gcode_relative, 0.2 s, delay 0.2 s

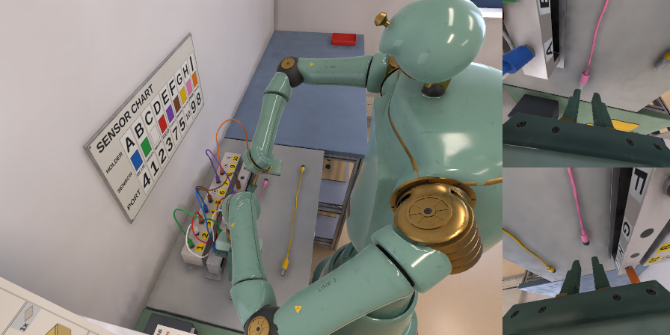R 423 -164 63, 0 -56 -83, 100 0 0, 21. L 422 234 66, 1 41 -91, -100 -1 -1, 22. Base. Camera 269 549 836, 20 -67 -72, -97 -24 -5

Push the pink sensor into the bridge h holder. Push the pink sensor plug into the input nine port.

T1 G91 G1 X0.8 Y2.1 Z-0.9
T2 G91 G1 X1.1 Y1.1 Z-1.3 A0.2 B0.1 C-0.2 S22.4
